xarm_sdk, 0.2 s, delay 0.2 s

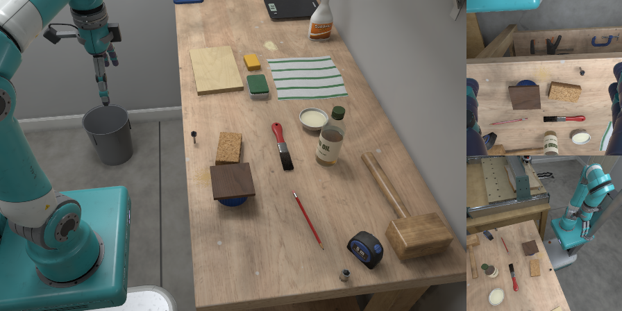R 198 205 324, 0 0 -100, 0 100 0, 106, tips 0 -63 122, 10 62 123, -10 62 123. Camera 360 -470 813, 9 66 -74, 99 -13 0
arm.set_servo_cartesian([197.9, 205.3, 324.4, 180.0, -0.1, 180.0])
arm.set_gripper_position(850)
arm.move_thumb(0.0, -63.5, 122.3)
arm.move_index(9.7, 62.4, 123.3)
arm.move_middle(-9.7, 62.4, 123.3)

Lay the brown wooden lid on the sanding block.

arm.set_servo_cartesian([260.8, 183.8, 264.2, 180.0, 0.0, 180.0])
